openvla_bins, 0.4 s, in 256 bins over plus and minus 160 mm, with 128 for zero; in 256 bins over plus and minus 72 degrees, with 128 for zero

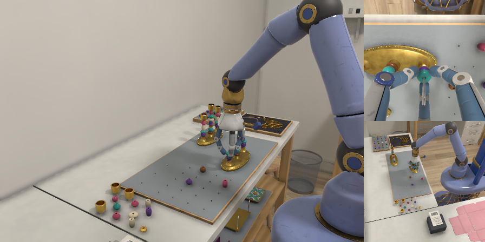R 166 108 1017, 0 94 33, -89 16 -44, 21, tips 0 -19 147, 16 9 148, -16 10 147. Base. Camera 1330, 0 -94 -33

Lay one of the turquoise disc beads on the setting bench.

128 112 123 128 128 128 12 128 128 128 128 128 128 128 128 128 128 128 128
